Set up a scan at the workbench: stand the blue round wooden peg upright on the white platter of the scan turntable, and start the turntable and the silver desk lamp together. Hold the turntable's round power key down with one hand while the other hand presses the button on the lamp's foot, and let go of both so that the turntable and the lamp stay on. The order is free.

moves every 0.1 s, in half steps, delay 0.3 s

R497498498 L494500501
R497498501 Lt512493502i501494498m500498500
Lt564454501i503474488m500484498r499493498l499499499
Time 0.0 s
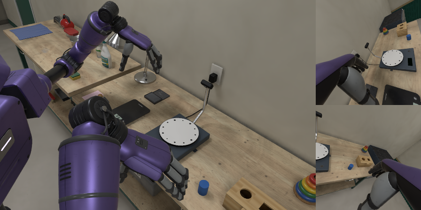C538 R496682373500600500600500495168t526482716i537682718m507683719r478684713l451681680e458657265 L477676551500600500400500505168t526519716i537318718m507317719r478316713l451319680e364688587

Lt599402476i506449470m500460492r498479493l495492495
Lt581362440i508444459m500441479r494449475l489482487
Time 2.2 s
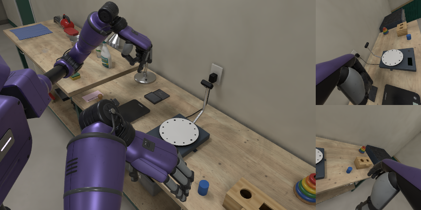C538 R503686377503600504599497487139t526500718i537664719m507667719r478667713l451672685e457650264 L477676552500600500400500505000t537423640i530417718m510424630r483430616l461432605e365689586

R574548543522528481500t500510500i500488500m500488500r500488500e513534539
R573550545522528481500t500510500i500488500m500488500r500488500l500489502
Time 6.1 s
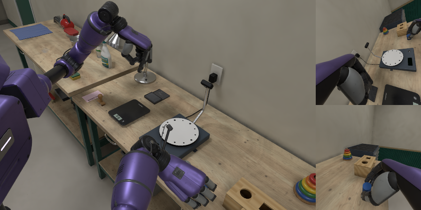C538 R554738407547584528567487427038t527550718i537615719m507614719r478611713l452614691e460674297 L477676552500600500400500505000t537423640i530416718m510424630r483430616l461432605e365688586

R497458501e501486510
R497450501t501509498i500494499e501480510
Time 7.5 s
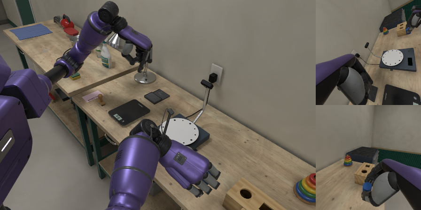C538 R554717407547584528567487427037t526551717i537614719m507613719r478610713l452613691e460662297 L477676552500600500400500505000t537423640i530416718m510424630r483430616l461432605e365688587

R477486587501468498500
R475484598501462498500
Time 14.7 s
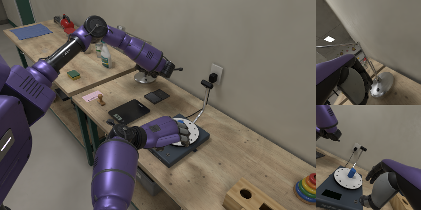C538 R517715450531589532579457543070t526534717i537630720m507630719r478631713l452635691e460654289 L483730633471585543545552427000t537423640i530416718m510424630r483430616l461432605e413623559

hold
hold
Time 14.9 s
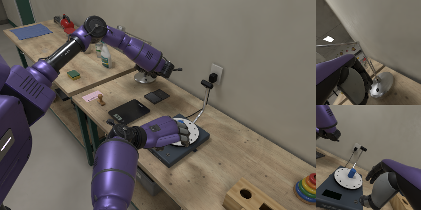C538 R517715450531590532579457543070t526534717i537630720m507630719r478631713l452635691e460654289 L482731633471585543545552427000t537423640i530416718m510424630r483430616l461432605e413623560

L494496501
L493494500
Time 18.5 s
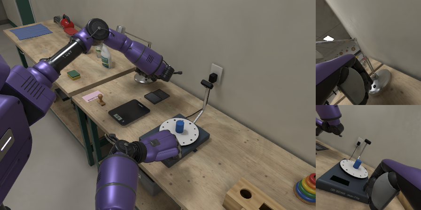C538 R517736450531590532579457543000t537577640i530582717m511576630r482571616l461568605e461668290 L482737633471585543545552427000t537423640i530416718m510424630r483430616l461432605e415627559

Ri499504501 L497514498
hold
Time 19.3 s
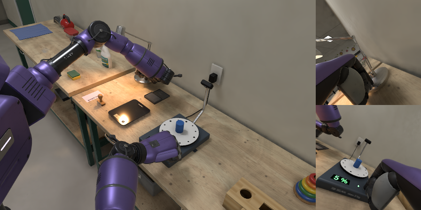C538 R517737450531589533579457543000t537577640i530582717m511576630r482571616l461568605e461669290 L483741633471585544544553427000t537423640i530416718m510424630r483430616l461432605e417629559

R500478500i500501500 L496474502
R497458501e500480500 L497450498
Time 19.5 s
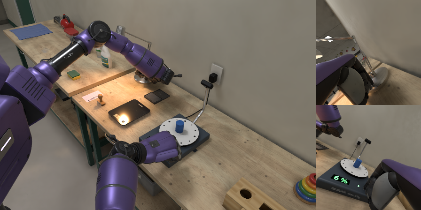C538 R517737450531589533579457543000t537577640i530584718m511576630r482571616l461568605e461669290 L483741633471585544544553427000t537423640i530416718m510424630r483430616l461432605e417629559

R496442500i500499500e499466497 L499432494
R487432494i499503501e499460494 L510422478500504500500
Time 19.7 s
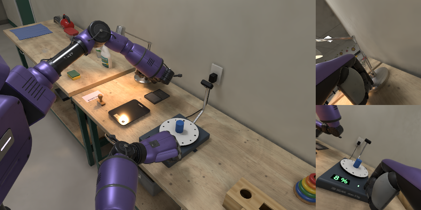C538 R517737450531589533579457543000t537577640i530586718m511576630r482571616l461568605e461669290 L483741633471585544544553427000t537423640i530418717m510424630r483430616l461432605e417629559

R477426488i500501501e498460484 L523424458498510503500
R464424479i500497499e497460479 L534430436497516505500
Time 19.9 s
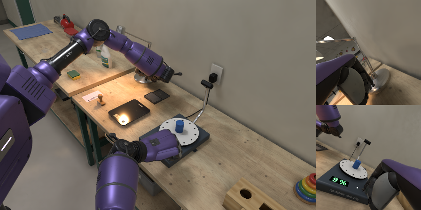C538 R517735450531589533579457543000t537577640i530586718m511576630r482571616l461568605e461666289 L483739633471585544544552427000t537424641i531420717m510424630r483430616l462432605e415627560

R453424470i501496499e496458469 L541436426495518504500e537486469
R449430472e495462468 L541444426495518504500e537470455
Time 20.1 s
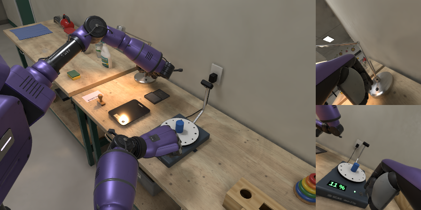C538 R516726449531589533579457543000t537577640i530587719m511576630r482571616l461568605e461661289 L484729631473586544543552426000t537424641i531420717m510424630r483430616l461432605e412622559

R454444475e495470475 L534454436495516504500
R465456480e495474478 L529462447496512502500
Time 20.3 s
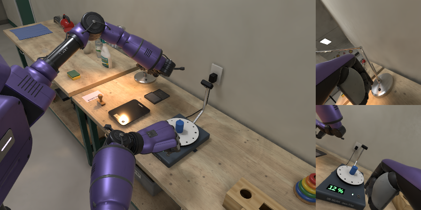C538 R513718447531589533579457543000t537577640i530586719m511576630r482571616l461568605e460656286 L488722625474586544538551423000t537424641i531420717m510424630r483430616l461432605e411617558

R472468484 L522470459494508501500
R483478494 L511482479
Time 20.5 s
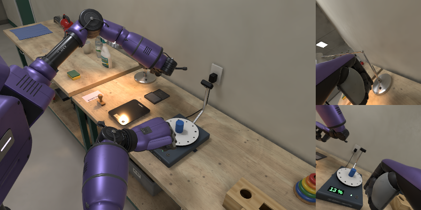C538 R508710444532589534579456542000t537577640i530583718m511576630r482571616l461568605e460651283 L493716616476586545532551420000t537424641i531420716m510424630r483430616l461432605e411613555

R491494499 L502494494498502499500
hold
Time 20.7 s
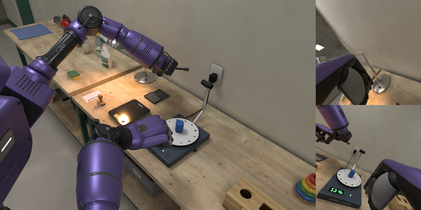C538 R504706442532589533579456542000t537577640i530583718m511576630r482571616l461568605e459648281 L496712610477586545527550418000t537424641i531420716m510424630r483430616l461432605e411609552

L496500502
hold
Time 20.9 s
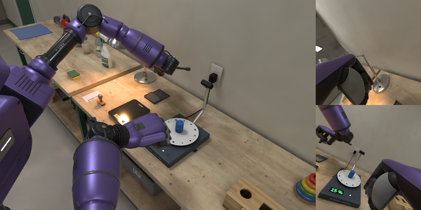C538 R502703440531589533579456542000t537577640i530583718m511576630r482571616l461568605e458646280 L498710607478587545525549417000t537424641i531420716m510424630r483430616l461432605e412607551

hold
hold
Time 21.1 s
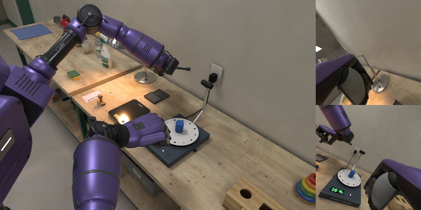C538 R502703441531589533579457543000t537577640i530583718m511576630r482571616l461568605e458645280 L498710607478587545525549417000t537424641i531420716m510424630r483430616l461432605e411607551

L497496501
hold
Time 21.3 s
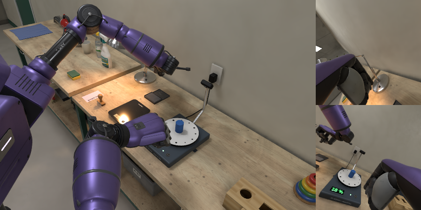C538 R502703441531590532579457543000t537577640i530583718m511576630r482571616l461568605e458645280 L498710608478587544525549416000t537424641i531420716m510424630r483430616l461432605e411607551

hold
hold
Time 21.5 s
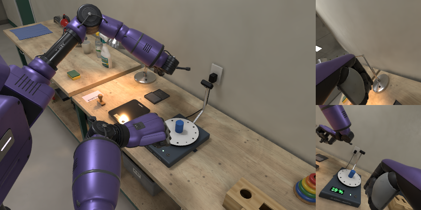C538 R502703441531589532579457543000t537577640i530583718m511576630r482571616l461568605e458645280 L498710607478587544525549416000t537424641i531420716m510424630r483430616l461432605e411607551

hold
hold
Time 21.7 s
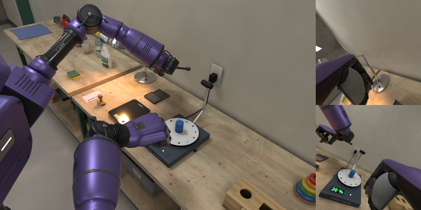C538 R502703441531590532579457543000t537577640i530583718m511576630r482571616l461568605e458645280 L499710607478587544525549416000t537424641i531420716m510424630r483430616l461432605e411607551

L496498500
hold
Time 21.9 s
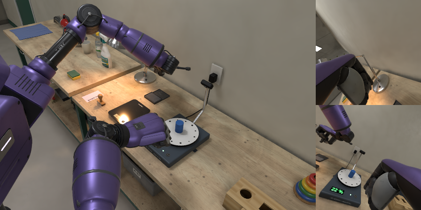C538 R502703441531589532579457543000t537577640i530583718m511576630r482571616l461568605e458645280 L498710607478587544525549416000t537424641i531420716m510424630r483430616l461432605e411607551

hold
hold
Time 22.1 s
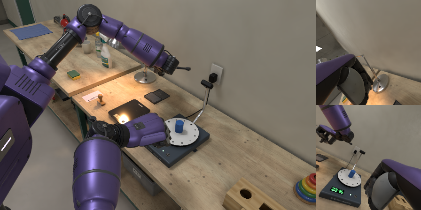C538 R502703441531590532579457543000t537577640i530583718m511576630r482571616l461568605e458645280 L499710607478587544525549416000t537424641i531420716m510424630r483430616l461432605e411607551

hold
hold
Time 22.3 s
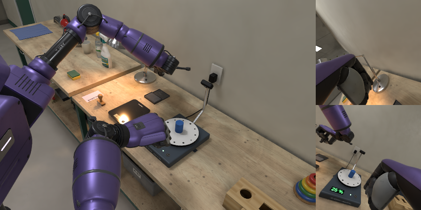C538 R502703441531590532579457543000t537577640i530583718m511576630r482571616l461568605e458645280 L498710607478587544525549416000t537424641i531420716m510424630r483430616l461432605e411607551

hold
hold
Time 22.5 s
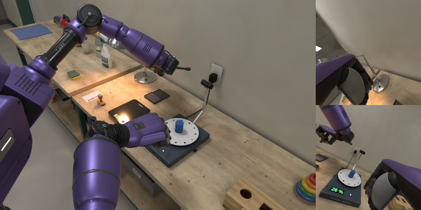C538 R502703441531590532579457543000t537577640i530583718m511576630r482571616l461568605e458645280 L498710607478587544525549416000t537424641i531420716m510424630r483430616l461432605e411607551

hold
hold
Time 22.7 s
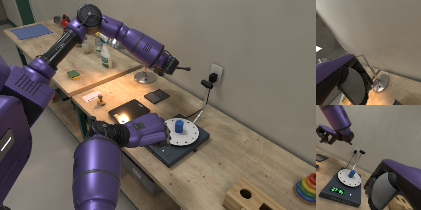C538 R502703441531590532579457543000t537577640i530583718m511576630r482571616l461568605e458645280 L498710607478587544525549416000t537424641i531420716m510424630r483430616l461432605e411607551

hold
hold
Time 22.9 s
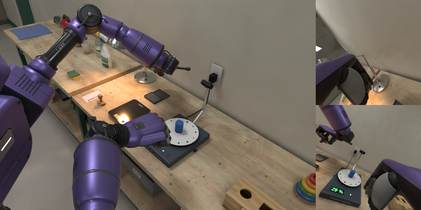C538 R502703441531590532579457543000t537577640i530583718m511576630r482571616l461568605e458645280 L498710607478587544525549416000t537424641i531420716m510424630r483430616l461432605e411607551

hold
hold
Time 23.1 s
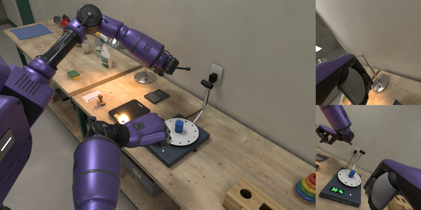C538 R502703441531590532579457543000t537577640i530583718m511576630r482571616l461568605e458645280 L498710607478587544525549416000t537424641i531420716m510424630r483430616l461432605e411607551

hold
hold
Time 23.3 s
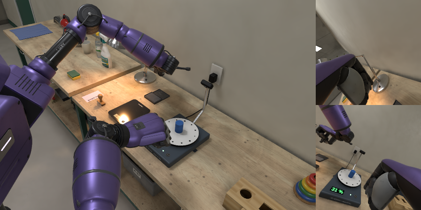C538 R502703441531590532579457543000t537577640i530583718m511576630r482571616l461568605e458645280 L498710607478587544525549416000t537424641i531420716m510424630r483430616l461432605e411607551

hold
hold
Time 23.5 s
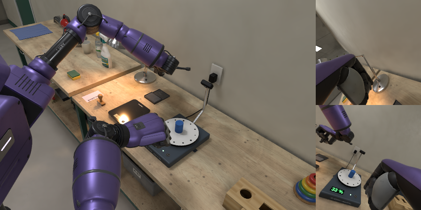C538 R502703441531590532579457543000t537577640i530583718m511576630r482571616l461568605e458645280 L498710607478587544525549416000t537424641i531420716m510424630r483430616l461432605e411607551

hold
hold
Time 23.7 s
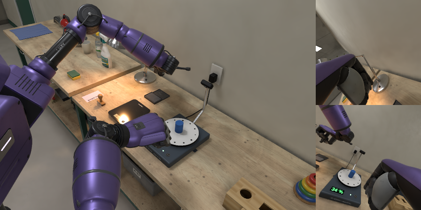C538 R502703441531590532579457543000t537577640i530583718m511576630r482571616l461568605e458645280 L498710607478587544525549416000t537424641i531420716m510424630r483430616l461432605e411607551

done
